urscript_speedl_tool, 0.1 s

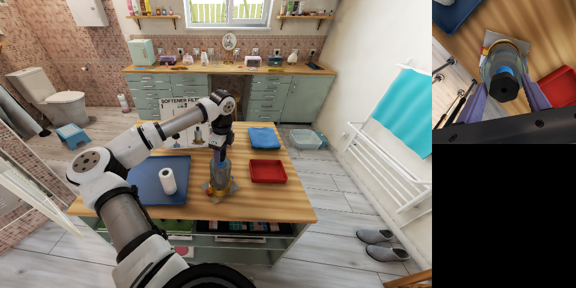R 19 440 456, 0 100 0, 44 0 90, 54. Base. Head -6 40. Camera 656, 0 64 77, 100 0 0

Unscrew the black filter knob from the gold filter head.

speedl(in_tool([0.000, 0.000, 0.000, 0.00, -0.01, 1.94]), a=5)
rq_move(131)
set_base([0.000, 0.000, 0.00])
set_head([0.00, 0.00])
